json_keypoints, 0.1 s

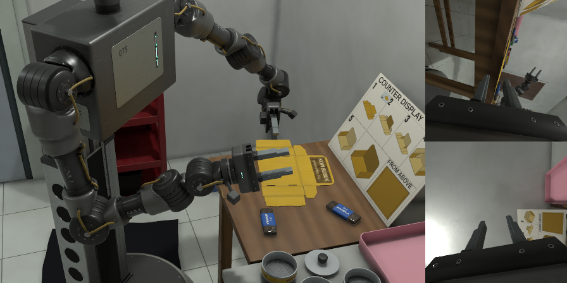R 553 -20 322, 85 47 22, 24 3 -97, 44. L 325 507 1, 49 -85 -18, 9 -15 98, 30. Camera 910 -1063 1142, -38 72 -57, 88 47 1
{"right": {"points": [450.7, -76.4, 294.8, 545.5, -20.8, 352.6, 560.9, -19.1, 290.4]}, "left": {"points": [265.6, 609.0, 22.1, 326.6, 502.8, 25.6, 322.4, 510.5, -23.6]}}

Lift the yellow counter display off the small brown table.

{"right": {"points": [450.9, -76.5, 294.7, 545.7, -20.9, 352.5, 561.0, -19.2, 290.4]}, "left": {"points": [276.1, 588.6, 22.9, 337.8, 482.8, 26.3, 333.5, 490.5, -22.9]}}
